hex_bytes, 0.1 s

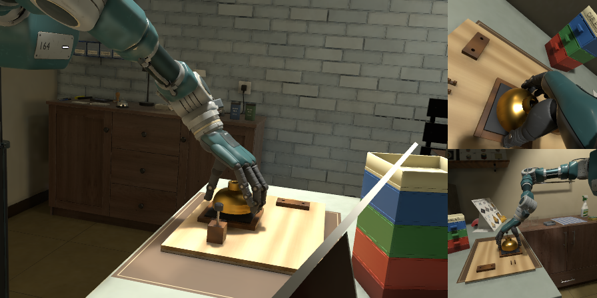R 40 272 841, 0 100 0, 92 0 -39, 90, tips 15 -6 125, 21 99 126, 4 100 125, -13 100 122, -28 98 106. Base. Camera 321, 2 20 98, 100 -8 0

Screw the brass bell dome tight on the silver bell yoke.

7FB8038048017E95943428038138028007E18018008008008008008008057E9806800800800
